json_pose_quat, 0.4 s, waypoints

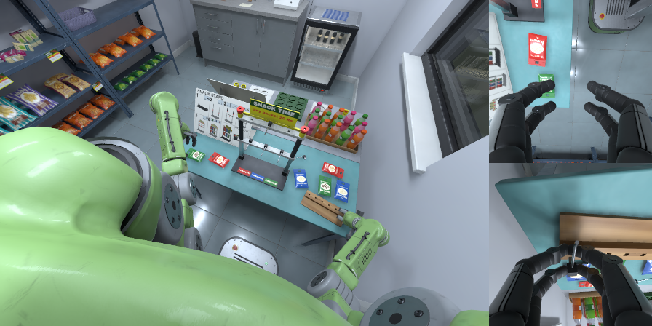R 486 -368 53, 48 0 -87, 5 100 3, 0, tips 19 -8 144, 18 3 141, -18 15 147, -18 -11 144. L 404 463 288, 0 0 -100, -100 0 0, 45, tips 18 31 146, 18 -30 146, -18 -30 146, -18 30 146. Base. Camera 95 28 916, 47 21 -86, 40 -92 0
{"right": {"position": [0.486, -0.368, 0.053], "rotation": [0.250, 0.030, 0.968, 0.010], "gripper": 0.000, "thumb": [0.019, -0.008, 0.144], "index": [0.018, 0.003, 0.141], "middle": [-0.018, 0.015, 0.147], "ring": [-0.018, -0.011, 0.144]}, "left": {"position": [0.404, 0.463, 0.288], "rotation": [0.001, -0.708, 0.706, 0.000], "gripper": 0.045, "thumb": [0.018, 0.031, 0.146], "index": [0.018, -0.030, 0.146], "middle": [-0.018, -0.030, 0.146], "ring": [-0.018, 0.030, 0.146]}, "base": [0.000, 0.000, 0.000]}

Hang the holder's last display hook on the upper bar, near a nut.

{"right": {"position": [0.485, -0.367, 0.043], "rotation": [0.251, 0.040, 0.967, -0.005], "thumb": [0.019, 0.003, 0.138], "index": [0.018, -0.008, 0.136], "middle": [-0.018, -0.010, 0.135], "ring": [-0.018, 0.010, 0.135]}, "left": {"rotation": [0.002, -0.709, 0.706, 0.001], "ring": [-0.018, 0.029, 0.146]}, "base": [-0.001, 0.000, 0.000]}
